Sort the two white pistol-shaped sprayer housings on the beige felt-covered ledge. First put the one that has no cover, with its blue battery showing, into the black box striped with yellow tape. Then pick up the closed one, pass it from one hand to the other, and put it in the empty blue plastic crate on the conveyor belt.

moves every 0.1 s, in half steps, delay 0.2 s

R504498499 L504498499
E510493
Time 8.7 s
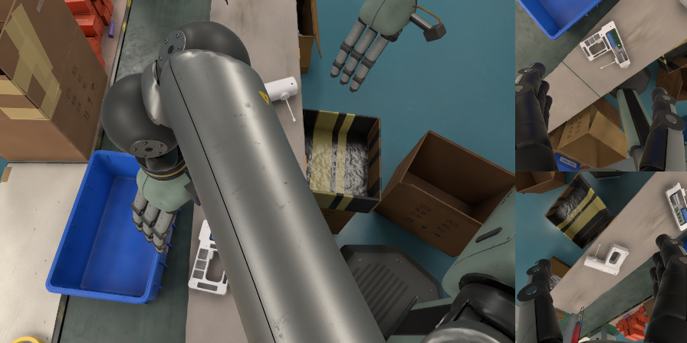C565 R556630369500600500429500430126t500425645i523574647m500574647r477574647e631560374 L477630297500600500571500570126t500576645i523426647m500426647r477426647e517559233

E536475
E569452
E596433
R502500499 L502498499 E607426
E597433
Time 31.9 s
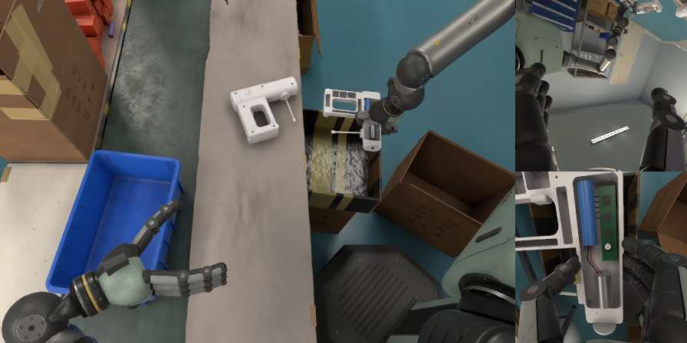C565 R591733396497596526599506488049t500466645i523533647m500533646r477531647e644621410 L477644285583521553444517581126t500576645i523426647m500426647r477426647e496623199

R504584500e490564492
R500584500
R500586500e490564488
R500582500e500570486
R502570500
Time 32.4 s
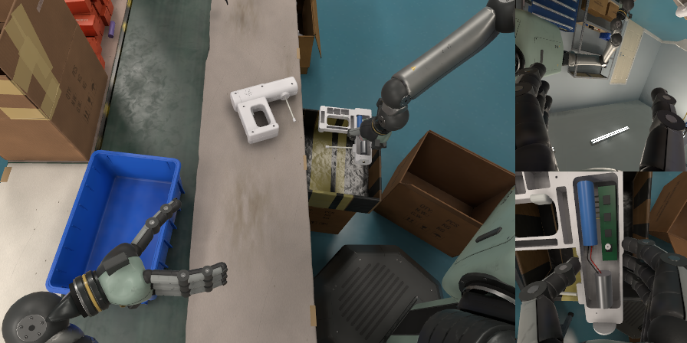C565 R591757396497596526599506488049t500466645i523533647m500533646r477531647e641639409 L477644285583521553444517581126t500576645i523426647m500426647r477426647e496623199

R502558500
R500544500502500502500
R502530500
R502514498
R502504498
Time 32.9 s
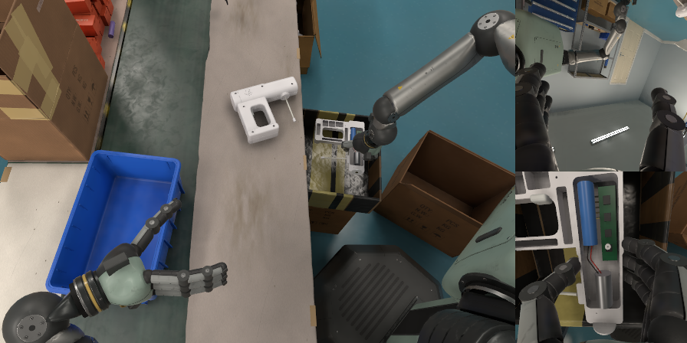C565 R591775396497596527599507488049t500466645i523533647m500533646r477531647e640653406 L477644285583521553444517581126t500576645i523426647m500426647r477426647e496623199

hold
hold
E498501
E483506
E456515
E422526
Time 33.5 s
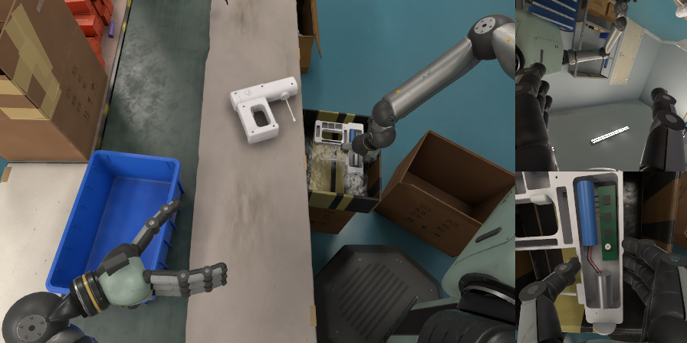C565 R591778396497596527599507488049t500466645i523533647m500533646r477531647e639654405 L477644285583521553444517581126t500576645i523426647m500426647r477426647e496623199

E392536
E370544
E360547
E364546
E381540
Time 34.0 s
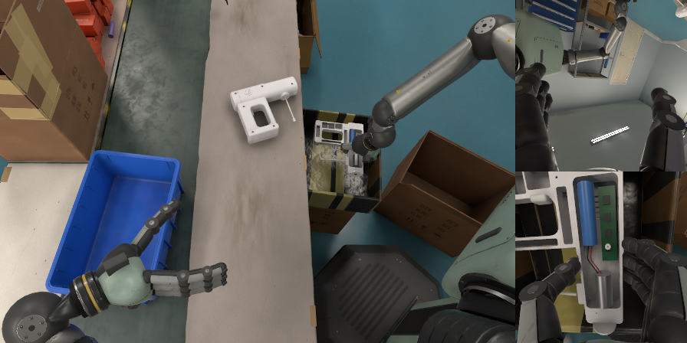C565 R591778396497596527599507488049t500466645i523533647m500533646r477531647e639654405 L477644285583521553444517581126t500576645i523426647m500426647r477426647e496623199

E409530
E445518
hold
hold
hold
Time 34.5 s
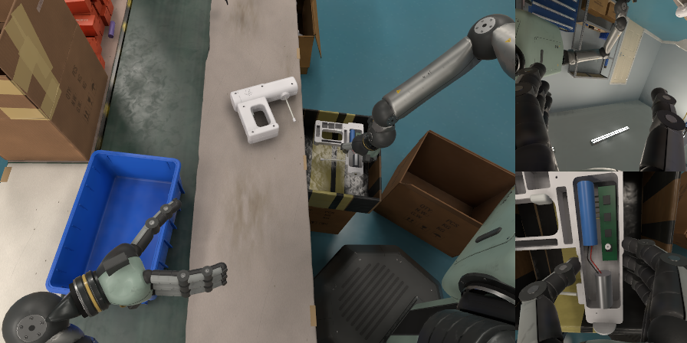C565 R591778396497596527599507488049t500466645i523533647m500533646r477531647e639654405 L477644285583521553444517581126t500576645i523426647m500426647r477426647e496623199

hold
hold
hold
R500512500
R500528500
R500540500
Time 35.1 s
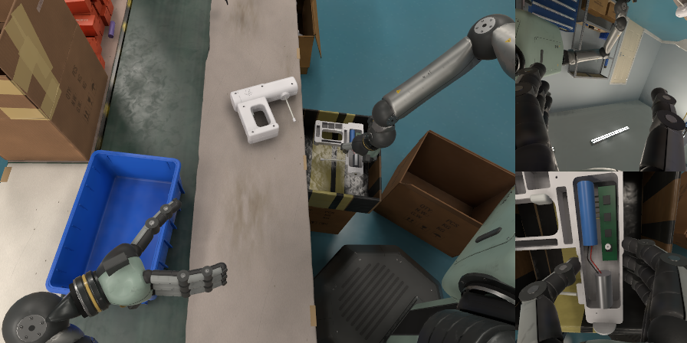C565 R591778396497596527599507488049t500466645i523533647m500533646r477531647e639654405 L477644285583521553444517581126t500576645i523426647m500426647r477426647e496623199

R499546502501500503500
R500550500e500538484
R502550501e504544481
R502550501501500503500e498540480
R500550500i500484496m500485497
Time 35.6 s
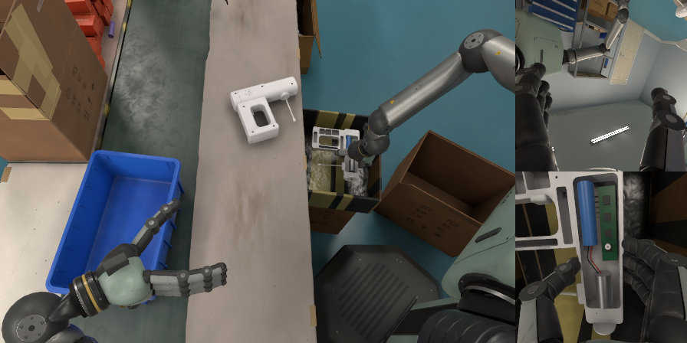C565 R591790396496596527599507488049t500466645i523533647m500533646r477531647e637662402 L477644285583521553444517581126t500576645i523426647m500426647r477426647e496623199

R500546500501500503500
R502542501
R501536498
R500532500
R498528499501500503500
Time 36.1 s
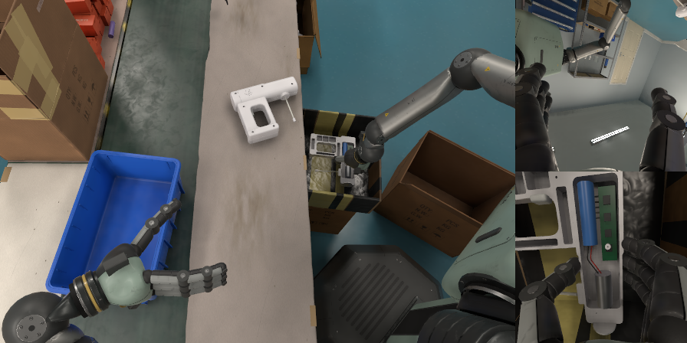C565 R591805397495596527599508487049t500466645i523533646m500533646r477531647e635672396 L477644285583521553444517581126t500576645i523426647m500426647r477426647e496623199

R500526500
R503522499
R504516500
R503512499
R500506500
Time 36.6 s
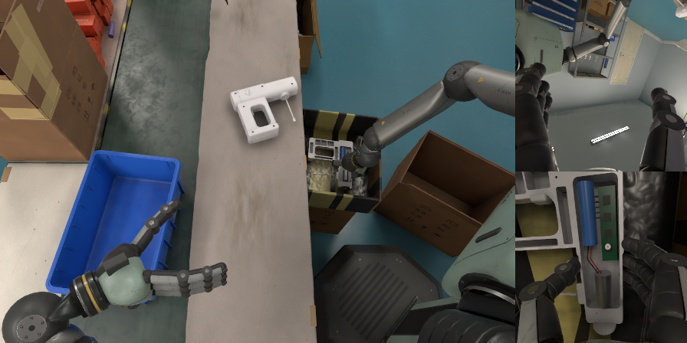C565 R590811397495596527599509487049t500466645i523533646m500533646r477531647e633677392 L477644285583521553444517581126t500576645i523426647m500426647r477426647e496623199

hold
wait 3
R500500500
hold
R500500500
hold
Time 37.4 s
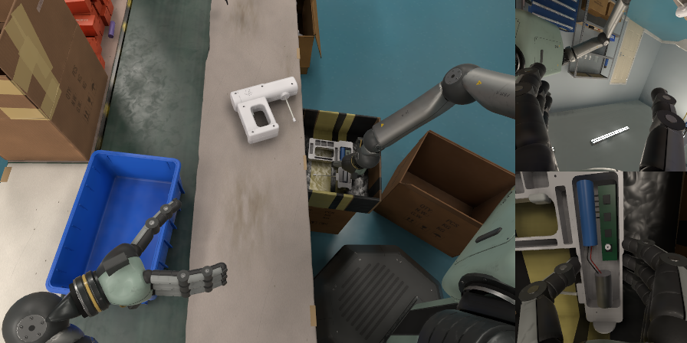C565 R590813397495596527599509487049t500466645i523532646m500533646r477531647e633678391 L477644285583521553444517581126t500576645i523426647m500426647r477426647e496623199

hold
Rt500514498i500492499m500492499r500492499
Rt500501500i500500501m500499500r500499500
Rt500499500i500501500m500501500r500501500
hold
Rt500500499i500501500m500501500r500501500
R503500499i500501500m500501500r500502500
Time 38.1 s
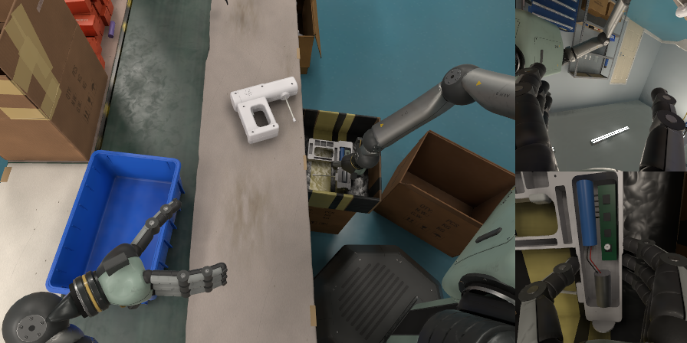C565 R590813397495596527599509487052t500464645i523533647m500533646r477532647e632678391 L477644285583521553444517581126t500576645i523426647m500426647r477426647e496623199

Rt500496500i500505500m500505500r500506500
Rt500492500i500508500m500508500r500512500
Rt500487500i500511500m500511500r500517500
Rt500488500i500512500m500512500r500519499
Rt500490500i500510500m500510500r500520499
Rr500517499
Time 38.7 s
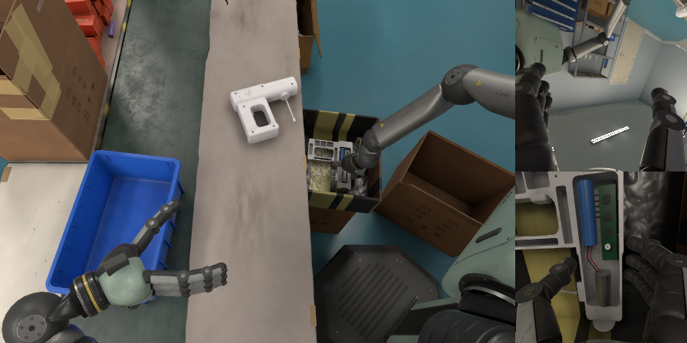C565 R590813397494596527599509487066t500457645i523541647m500541647r477539646e633678391 L477644285583521553444517581126t500576645i523426647m500426647r477426647e496623199

hold
Rr500506500
hold
Rr500501500
R503496499r500499500
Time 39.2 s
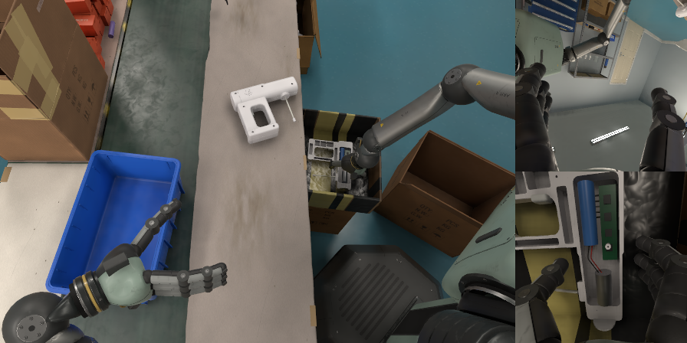C565 R590813397495596527599509487085t500448645i523550647m500550647r477558646e633678391 L477644285583521553444517581126t500576645i523426647m500426647r477426647e496623199

R503482499r500498500
R499466502r500496501
R496452502r500495501
R496438502r500495501
R497426501
R497420501r500498500
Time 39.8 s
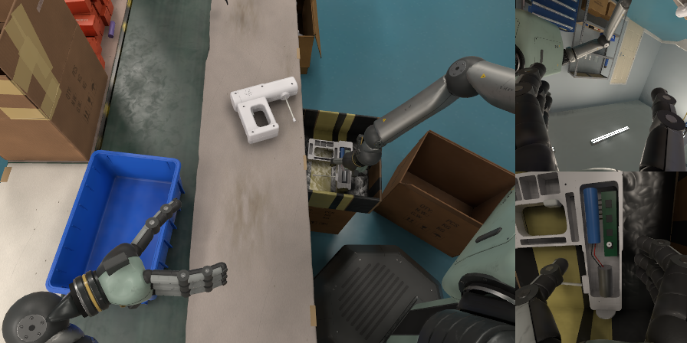C565 R590807397494596527599509487085t500448645i523551647m500550647r477554646e635674395 L477644285583521553444517581126t500576645i523426647m500426647r477426647e496623199

R499418497
R499418497
R497416501
R496424502
R496434502e503460515
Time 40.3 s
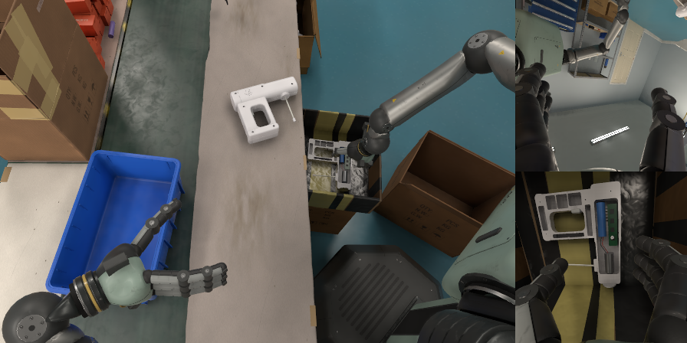C565 R589785397494596527599510488086t500447645i523551647m500550647r477551647e641661403 L477644285583521553444517581126t500576645i523426647m500426647r477426647e496623199

R499454502
R500478500
R503496499
hold
hold
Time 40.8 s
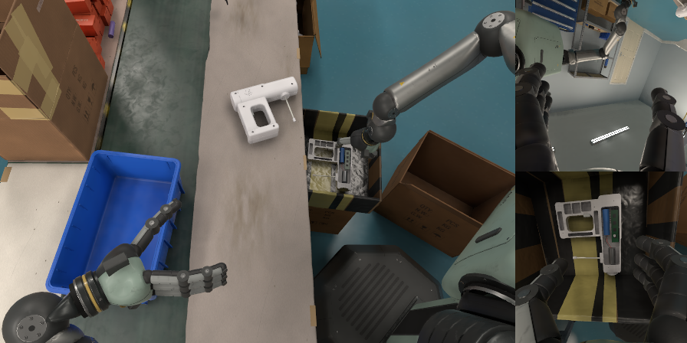C565 R588771397494596527599510488086t500447645i523551647m500550647r477551647e643653407 L477644285583521553444517581126t500576645i523426647m500426647r477426647e496623199

R502484501498510503500
R501466503496522507500
R498448503494534510500
R496436502494542515500
R496432507493548517500
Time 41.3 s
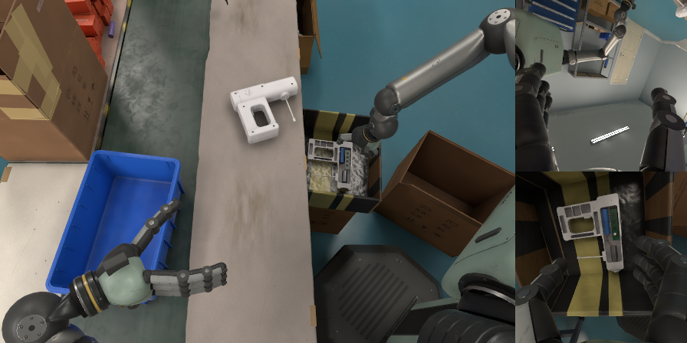C565 R588766397494596526596512476086t500447645i523551647m500550647r477551647e645651407 L477644285583521553444517581126t500576645i523426647m500426647r477426647e496623199

R496434507491548516500
R493436508489548515500
R492438509490548513500
R490442508490548513500
R489444507490548513500
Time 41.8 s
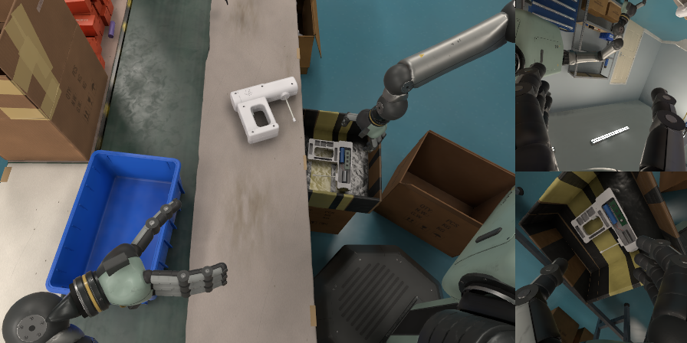C565 R586748399490597521574521436086t500447645i523551647m500550647r477551647e653645410 L477644285583521553444517581126t500576645i523426647m500426647r477426647e496623199

R488446509490548513500e507476504
R486446512490548513500e502472504
R486450512491546511500e501480503
R484454511488548512500
R484456511488548512500
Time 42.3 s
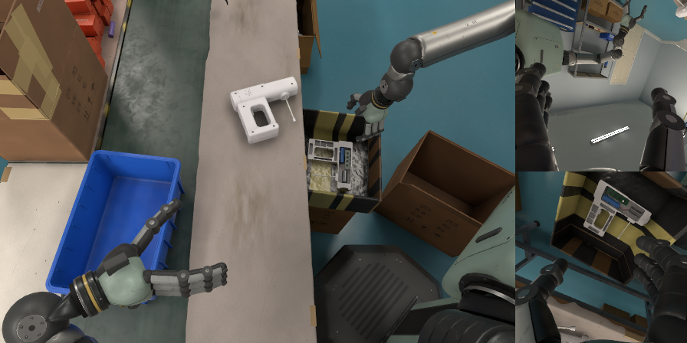C565 R581732402487598517532521407086t500447645i523551647m500550647r477551647e656638411 L477644285583521553444517581126t500576645i523426647m500426647r477426647e496623199

R483458513489548510500e492476502
R481458512488548509500e491466504
R480460511487548511500e490472501
R480462511488548509500e490480501
R479466513488548509500e486474501
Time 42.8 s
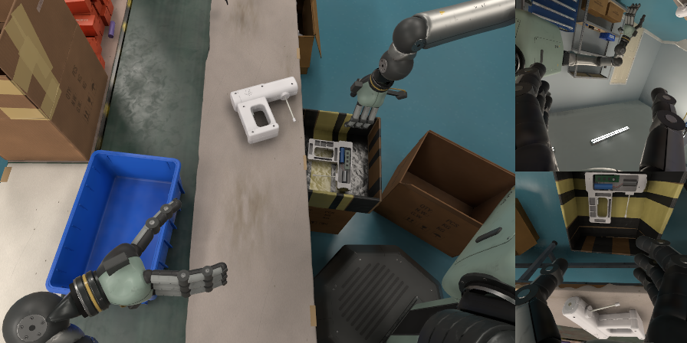C565 R576721405484598513485510402086t500447645i523551647m500550647r477551647e656631411 L477644285583521553444517581126t500576645i523426647m500426647r477426647e496623199

R476468514488548509500e486478501
R475466515486550508500e485484503
R476472514486548508500
R475474515486548508500
R475476515486548508500
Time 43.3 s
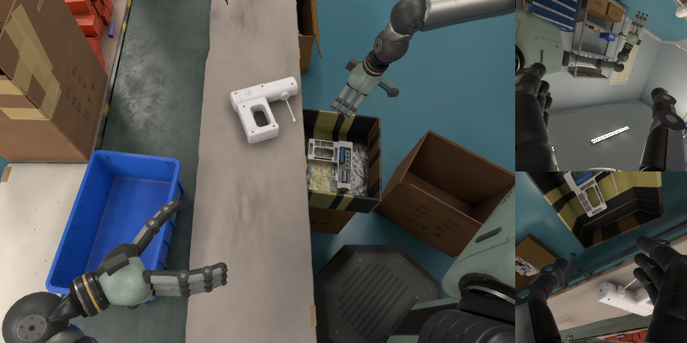C565 R569713408482598509446498416086t500447645i523551647m500550647r477551647e654627411 L477644285583521553444517581126t500576645i523426647m500426647r477426647e496623199

R472476516486548508500e478488499 Le500500504
R470478515485546505500e475482499
R469480514485548505500e473488498
R470484515485548505500e476494498
R470486515485548505500
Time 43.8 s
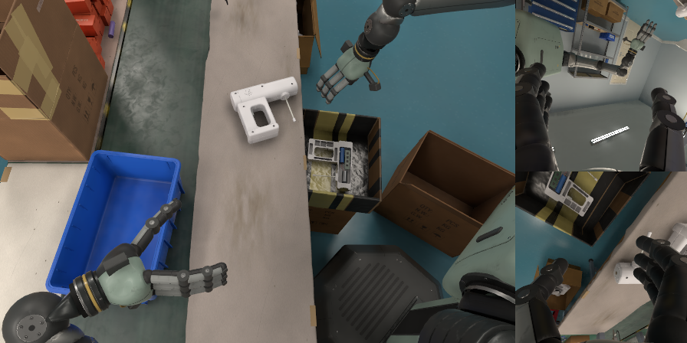C565 R561707412479598504415484449086t500447645i523551647m500550647r477551647e649625411 L477644285583521553444517581126t500576645i523426647m500426647r477426647e496622199

R469484517484548504500e473494498
R469488514484546504500e468488495 Le497492505
R466494515485546505500e470498496
R466496515484548504500e466508494 Le497504501
R465494516482548503500
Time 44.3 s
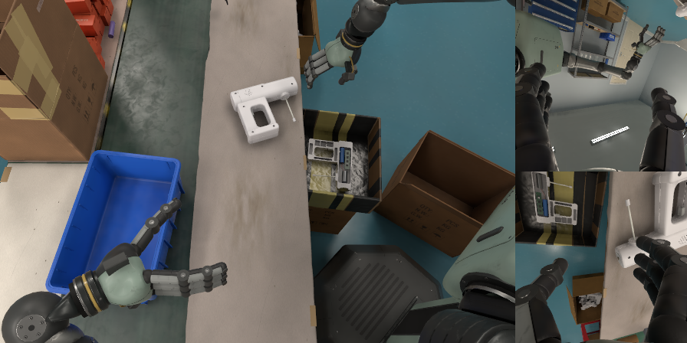C565 R552704416476597500403476494086t500447645i523551647m500550647r477551647e642622410 L477644285583521553444517581126t500576645i523426647m500426647r477426647e496622199

R464498514483548502500
R462498513485546503500
R462502513483546502500
R462502513483548502500
R462504513483548502500
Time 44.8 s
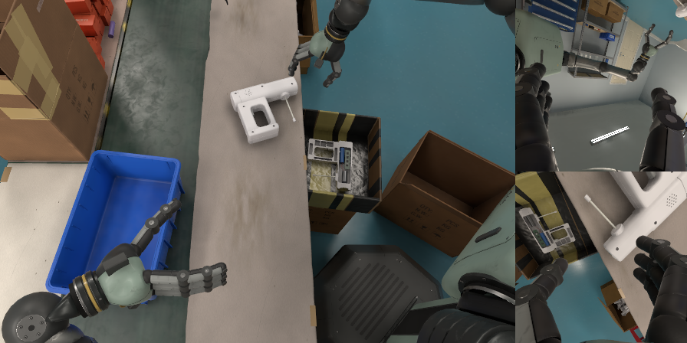C565 R541704420473596496411477540086t500447645i523551647m500550647r477551647e633625408 L477644285583521553444517581126t500576645i523426647m500426647r477426647e496623199

R464506514483546502500
R464508514481546501500
R461510514481546501500
R461512512482546499500
R466512510484540500500
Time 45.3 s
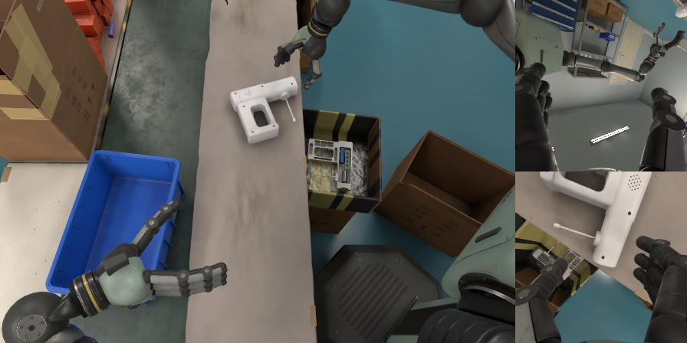C565 R530705424470595491438488578086t500447645i523551647m500550647r477551647e621629404 L477644285583521553444517581126t500576645i523426647m500426647r477426647e496623199

R473508507487532499500
R482508508491526499500
R485504505495518501500
R495502504497510501500
hold
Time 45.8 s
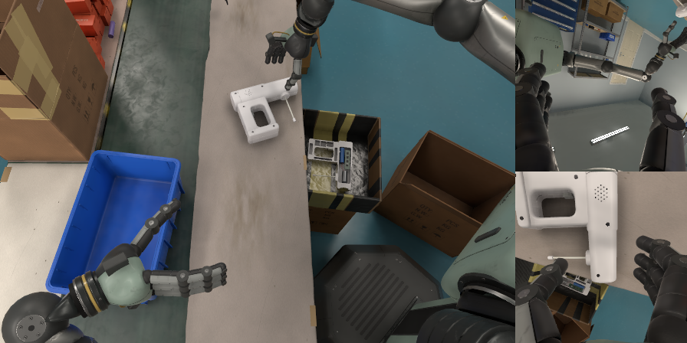C565 R521709427468594489466500594086t500447645i523551647m500550647r477551647e607631397 L477644285583521553444517581126t500576645i523426647m500426647r477426647e496623199

hold
hold
R504498498
R502500497
R500508496
R499520495
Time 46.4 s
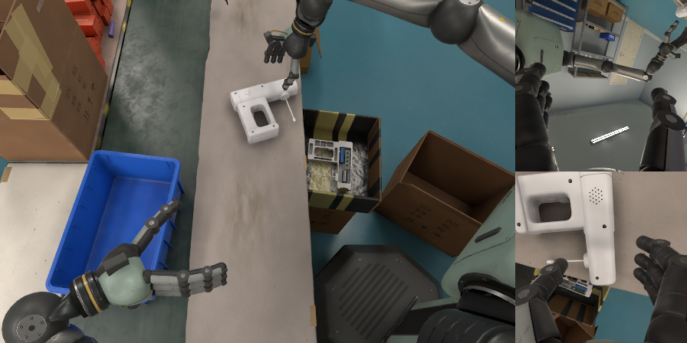C565 R520709427468594489469501595086t500447645i523551647m500550647r477551647e605631395 L477644285583521553444517581126t500576645i523426647m500426647r477426647e496623199

R494530494
R491534492
R489534491
R492536490e472516472
R494534490501498503500e478520478
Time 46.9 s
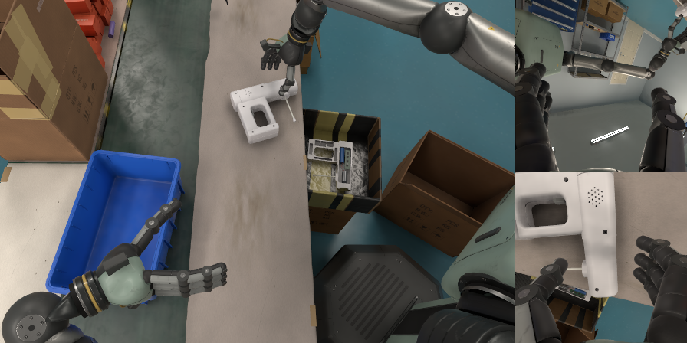C565 R518716426468594489469501595086t500447645i523551647m500550647r477551647e600634391 L477644285583521553444517581126t500576645i523426647m500426647r477426647e496623199

R497534489e474524473
R497532489e473522470
R498524492
R499516495
R500510496
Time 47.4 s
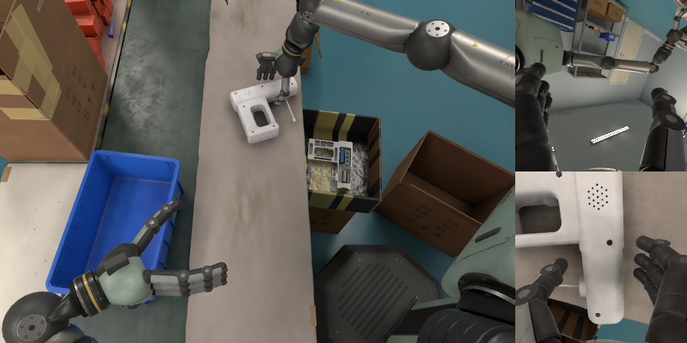C565 R515726424467594488467501595086t500447645i523551647m500550647r477551647e594639385 L477644285583521553444517581126t500576645i523426647m500426647r477426647e496623199

hold
R506500497
hold
Rt500502500i500499500m500498500r500499500
Rt500505500i500495500m500495500r500495500
hold
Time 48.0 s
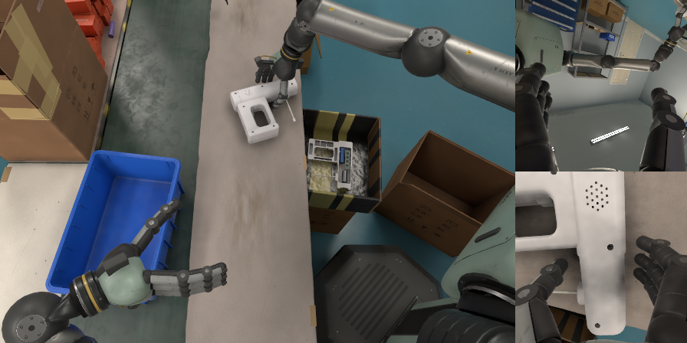C565 R514728424467594488468500595086t500447645i523551647m500550647r477551647e592641382 L477644285583521553444517581126t500576645i523426647m500426647r477426647e496623199

Ri500495500m500495500r500495500
Rt500503500i500495500m500495500r500495500
Ri500495500m500495500r500495500
Rt500502500i500495500m500495500r500495500
Rt500503500i500495500m500495500r500495500
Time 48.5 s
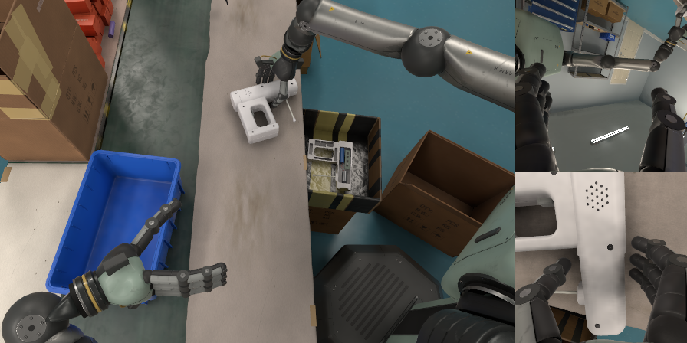C565 R514728424467594488468500595074t500452645i523544647m500544647r477545647e592641382 L477644285583521553444517581126t500576645i523426647m500426647r477426647e496623199

Rt500504500i500495500m500495500r500495500
Rt500504500i500495500m500495500r500495500
Rt500505500i500495500m500495500r500495500
Rt500505500i500495500m500495500r500495500
Rt500505500i500495500m500495500r500495500
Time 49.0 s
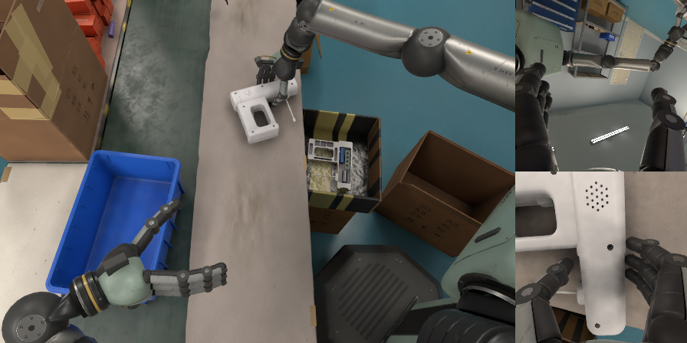C565 R514728424467594488468500595064t500456645i523537647m500537647r477538647e592641382 L477644285583521553444517581126t500576645i523426647m500426647r477426647e496623199

Rt500505500i500500499m500501500r500495500
Rt500505500i500501500m500501500r500495500
Rt500505500r500499500
Rt500505500
Rt500505500
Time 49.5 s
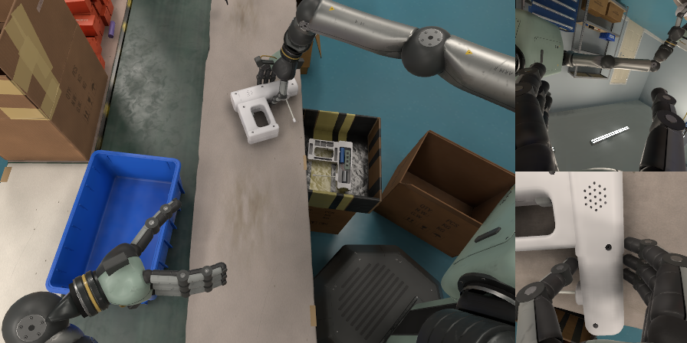C565 R514728424467594488468500595055t500463645i523536647m500535647r477533647e592641382 L477644285583521553444517581126t500576645i523426647m500426647r477426647e496623199

Rt500501500i500499500m500499500
Rt500510498i500494499m500494499r500493499
Rt500520495i500489498m500489498r500487497
Rt500527491i500485497m500485497r500483496
hold
Rt500527491i500485497m500485497r500482496
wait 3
R507492495
R509488493e511494513
R509484493e521488524
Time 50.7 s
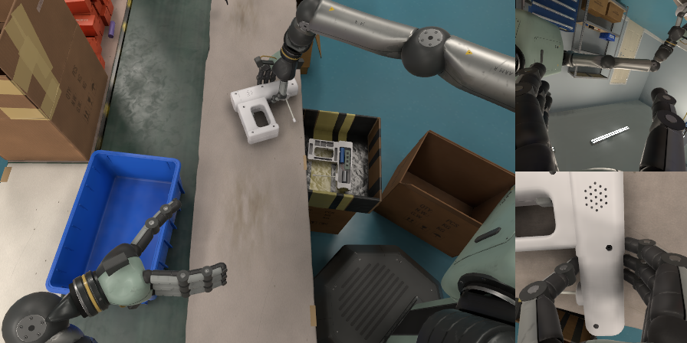C565 R514728424467594488468500595049t500467644i523533646m500533646r477532647e592641382 L477644285583521553444517581126t500576645i523426647m500426647r477426647e496623199

R510480494e525486529
R512472491
R515468490
R513466489
R513470489
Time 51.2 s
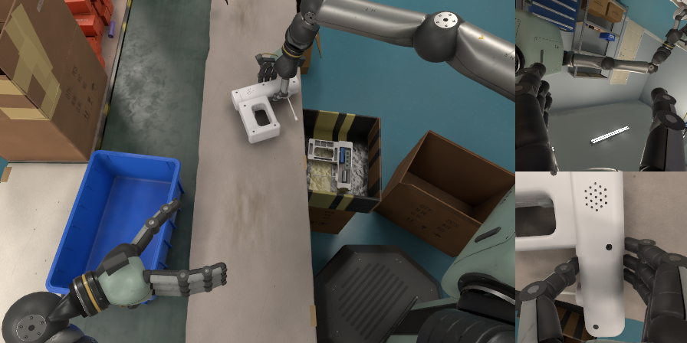C565 R515723423467594489468500595049t500467644i523533646m500533646r477532646e598638389 L477644285583521553444517581126t500576645i523426647m500426647r477426647e496622199

R511468490
R512470491
R511474493
R510478492
R507484495
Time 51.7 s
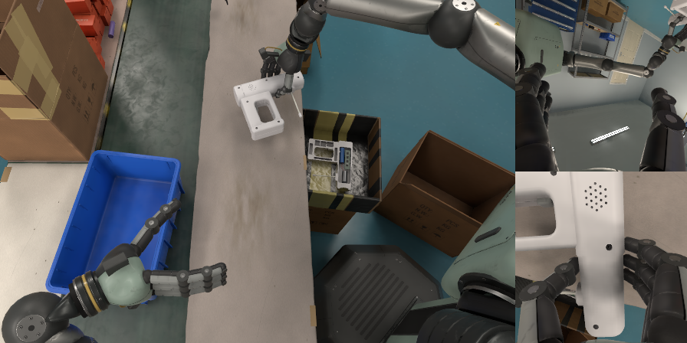C565 R517716421467594489468500595049t500467644i523533646m500533646r477532646e606635395 L477644285583521553444517581126t500576645i523426647m500426647r477426647e496623199

hold
hold
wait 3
R505496499
hold
hold
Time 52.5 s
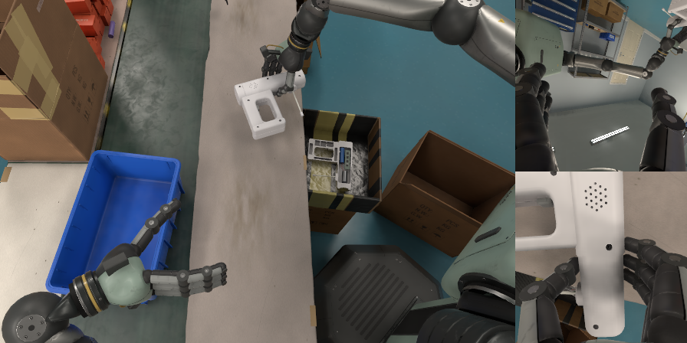C565 R518714420467594489468500595049t500467644i523533646m500533646r477532646e608633397 L477644285583521553444517581126t500576645i523426647m500426647r477426647e496622199

R504496498
hold
Lt500498500i500502500m500502500r500502500
R507492495500498504500 L508496502501500498500t500495500i500505500m500505500r500505500
R509486493501494510500 L509496508t500495500i500505500m500505500r500505500
R513478494502490513500 L511496513501500498500t500496500i500505500m500505500r500505500
R513474489503488515500 L512494519502500497500t500498501i500501500m500501500r500501500
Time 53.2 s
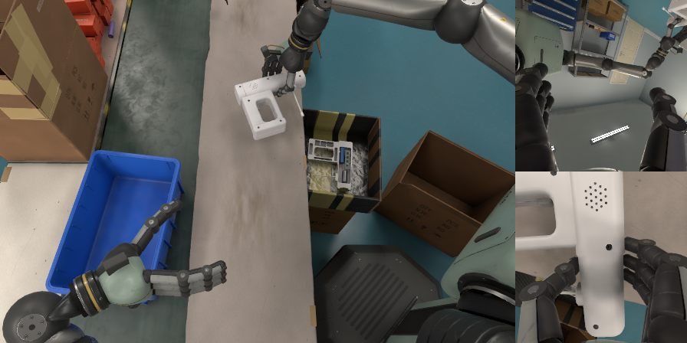C565 R518713420466593489467499594049t500467644i523533646m500533646r477532646e609634398 L477644286583520553444517581125t500572645i523430647m500430647r477430647e496623199

R514468485503484523500 L515496522503500495500t500491502i500504501m500504501r500504501
R517466482504482525500 L515496525505500496500t500499500i500501500m500501500r500501500
R518462481504480528500 L519498527505500496500t500497501i500502501m500502501r500502501
R515462479504480528500 L519500527t500503498i500499499m500499499r500499499
R513464478505480526500 L518500529502500497500t500499500i500501500m500501500r500501500
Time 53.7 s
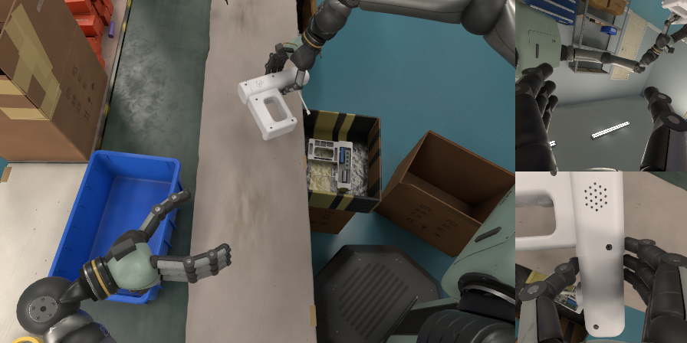C565 R521706416451586487455488588049t500467644i523533646m500533646r477532646e626636406 L480643292584515553445517582115t500567646i523434647m500434647r477434647e495623200

R512464475504478528500 L518498529503500495500t500494501i500503500m500503500r500503500
R512466475504480528500 L517500526502498497500t500501500i500499500m500499500r500499500
R512464475504480528500 L520500526501498498500t500502499
R511462474505480526500 L520502526501498498500
R511464474505480526500e537504503 L521504528502498497500
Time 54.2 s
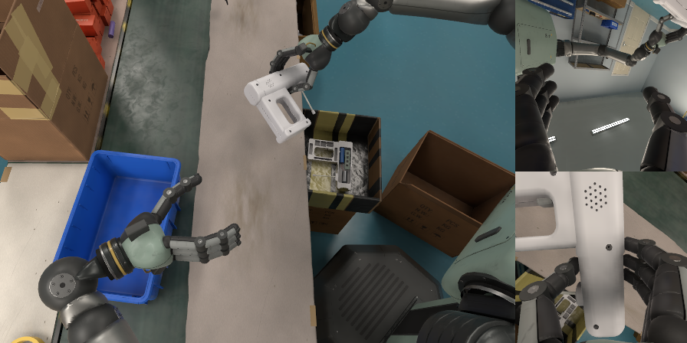C565 R523696410434573481445470577049t500467644i523533646m500533646r477532646e644639410 L483644299584511553446517582113t500566646i523435647m500435647r477435647e494623203

R510466476504480525500 L519506527
R508466475503480527500 L520508526
R507468472504480528500 L521506524
R508468470505480526500 L521508524500498500500
R508468467505480526500 L522510522
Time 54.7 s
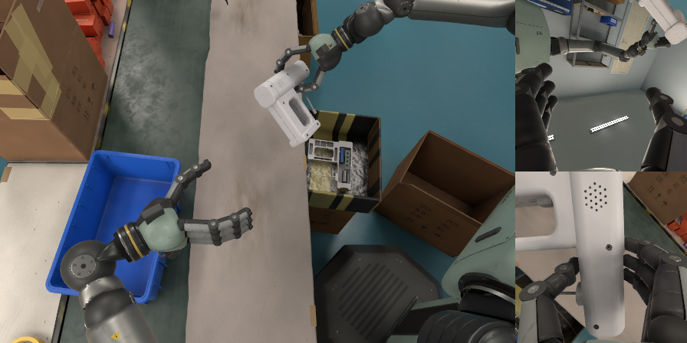C565 R525686401422554470441449563049t500467644i523533646m500533646r477532646e657642410 L489646308584509554445518582118t500568645i523433647m500433647r477433647e492622207

R507470465504480528500 L523510520
R507470465504480528500 L521512519
R508470467505480526500 L521512519
R505470464505480526500 L522514518497498501500
R503472463505480526500 L523514516
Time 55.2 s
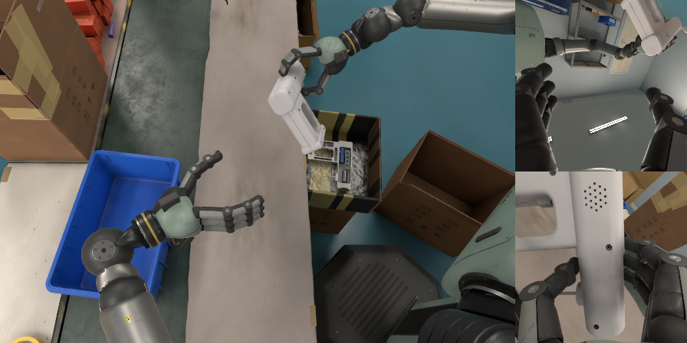C565 R526679393417538459444433550049t500467644i523533646m500533646r477532646e661645409 L493649313583509555445518581118t500568645i523433647m500433647r477433647e491620210

R503470463504480528500 L523514516498500503500
R503470460504480528500 L522514518e496496511
R502472457505480526500 L522516518498500503500e499498506
R500472456504480525500 L522518513498498503500e498498503
R501472454504480525500 L523518511497500505500e498496508
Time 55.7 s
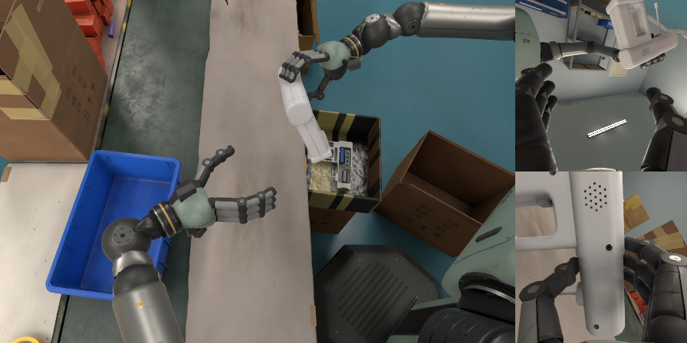C565 R526671383419520445455418536049t500467644i523533646m500533646r477532646e662648409 L498653318583511555444518581118t500568645i523433647m500433647r477433647e490617212

R501472454505480526500 L523518511e497500510
R501472454505480526500 L523518511497500505500e497496510
R501474454505480526500 L524518510497500505500e498496508
R501474452505480526500 L525518508497502505500e497500510
R498474452505480526500 L524518507497502505500e497502510
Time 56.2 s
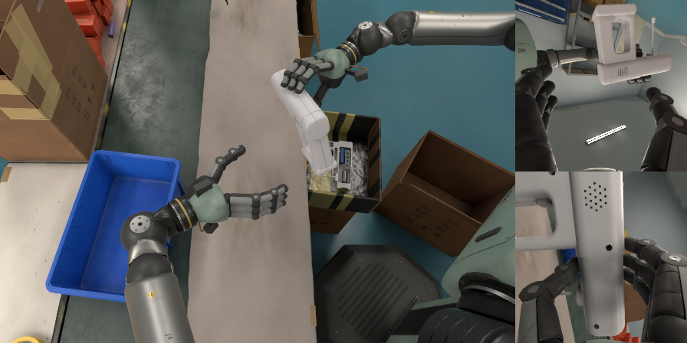C565 R526663369429504430473406522049t500467644i523533646m500533646r477532647e657651408 L504660322582516554443518580118t500568645i523433647m500433647r477433647e490616213

R496478459505482524500 L522516506497502505500e498502508
R498482464503486518500 L517514503
R500488472502490513500 L514510504498500503500
R502490480501492510500 L511506502498500503500
R503494490
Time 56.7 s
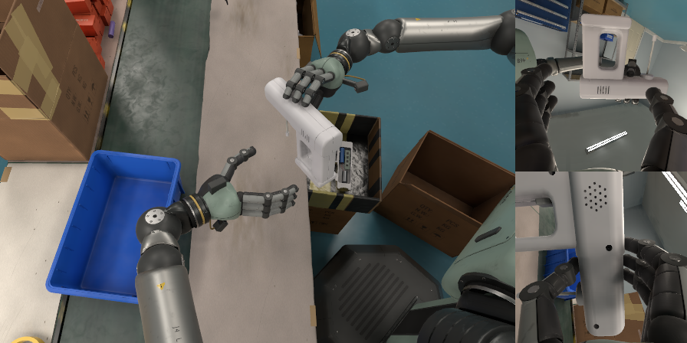C565 R525658358440495420489402515049t500467644i523533646m500533646r477532647e650653407 L509664324583519553444518581118t500568645i523433647m500433647r477433647e490616215

R502496497 L504498500
hold
R503498499500500500500 L503498499
R503498499
hold
hold
